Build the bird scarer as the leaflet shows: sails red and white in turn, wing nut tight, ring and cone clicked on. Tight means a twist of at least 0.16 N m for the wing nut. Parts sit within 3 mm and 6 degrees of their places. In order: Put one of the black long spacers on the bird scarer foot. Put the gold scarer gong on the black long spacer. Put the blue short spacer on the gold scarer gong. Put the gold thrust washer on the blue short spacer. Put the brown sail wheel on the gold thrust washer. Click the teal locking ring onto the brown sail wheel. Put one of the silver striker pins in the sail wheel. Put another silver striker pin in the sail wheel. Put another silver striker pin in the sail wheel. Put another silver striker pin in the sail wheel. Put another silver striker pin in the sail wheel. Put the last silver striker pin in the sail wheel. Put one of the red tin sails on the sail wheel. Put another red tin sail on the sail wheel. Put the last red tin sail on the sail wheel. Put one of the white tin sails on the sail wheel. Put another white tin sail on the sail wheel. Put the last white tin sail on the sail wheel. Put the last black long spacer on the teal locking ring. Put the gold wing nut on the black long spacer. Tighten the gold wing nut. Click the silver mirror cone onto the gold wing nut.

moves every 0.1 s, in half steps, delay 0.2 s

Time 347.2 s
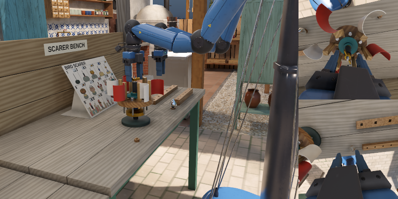C516 R513563611500600500534500594044e590524608 L480559559500600500435500424057e550514522

hold
L500500500500500500460
L500500500500500500460
L500500500500500500460
hold
L502500499500502500460
L502498499500502500471
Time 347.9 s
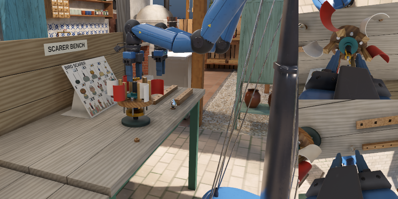C516 R513563611500600500534500594044e590524608 L480559559500600500437500422037e550514523

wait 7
L499496498
hold
hold
L499498498500504500500
L500498500500514500500
L500500500501528502500
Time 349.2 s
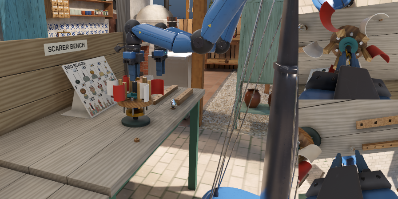C516 R513563611500600500534500594044e590524608 L480559559500600500436500423017e550514523

L500502500501542502500
L500502500500554500500
L500504500500568500500
L500504500500578500500
L500502500500582500500
